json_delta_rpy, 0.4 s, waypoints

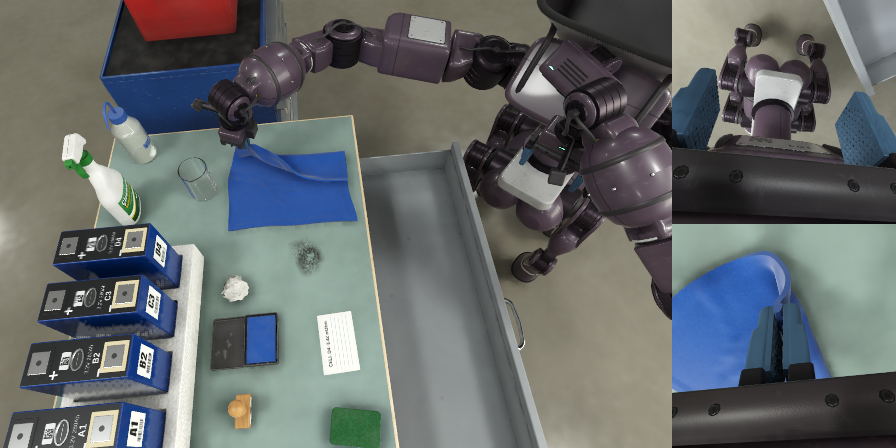R 807 -610 938, -6 -19 -98, -89 -43 14, 4. L 528 42 1069, 0 0 -100, 0 -100 0, 94. Camera 1166 64 1763, -34 -35 -87, -65 76 -5

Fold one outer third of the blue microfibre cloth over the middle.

{"right": {"position": {"x": 45.8, "y": 23.1, "z": -14.6}, "rotation": {"roll": -8.1, "pitch": 8.2, "yaw": 12.9}, "grip": 0.00}, "left": {"position": {"x": 0.3, "y": 0.1, "z": -0.4}, "rotation": {"roll": 0.0, "pitch": 0.1, "yaw": 0.0}}}
